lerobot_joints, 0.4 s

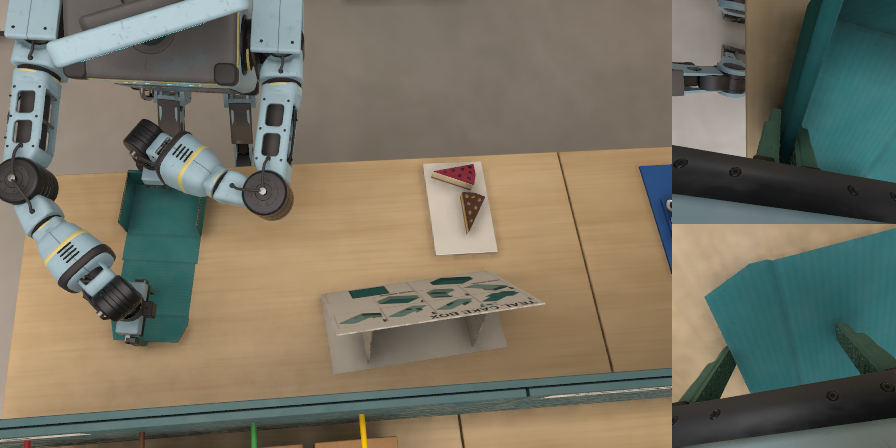R joints 111 6 -87 54 82 -86 -41, 618 -46 760, -5 0 -100, -100 1 5, 110. L joints 108 3 -98 122 74 -89 29, 269 -43 765, -1 -1 -100, 100 -1 -1, 9. Torso joints 335. Base. Camera 904 338 2090, -37 4 -93, -2 100 5
{"right_j1.pos": 110.5, "right_j2.pos": 6.0, "right_j3.pos": -87.3, "right_j4.pos": 54.5, "right_j5.pos": 81.9, "right_j6.pos": -86.3, "right_j7.pos": -40.6, "right_grip.pos": 100, "left_j1.pos": 108.2, "left_j2.pos": 2.8, "left_j3.pos": -98.4, "left_j4.pos": 121.8, "left_j5.pos": 73.9, "left_j6.pos": -89.1, "left_j7.pos": 29.2, "left_grip.pos": 8, "t1.pos": 334.5, "forward.pos": 0.0, "left.pos": 0.0, "turn_left.pos": 0.0}

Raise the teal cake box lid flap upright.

{"right_j1.pos": 111.9, "right_j2.pos": 7.3, "right_j3.pos": -88.8, "right_j4.pos": 57.9, "right_j5.pos": 84.2, "right_j6.pos": -86.6, "right_j7.pos": -38.7, "right_grip.pos": 100, "left_j1.pos": 108.4, "left_j2.pos": 2.9, "left_j3.pos": -98.3, "left_j4.pos": 121.4, "left_j5.pos": 74.0, "left_j6.pos": -89.3, "left_j7.pos": 28.9, "left_grip.pos": 0, "t1.pos": 333.6, "forward.pos": -0.1, "left.pos": 0.0, "turn_left.pos": 0.0}
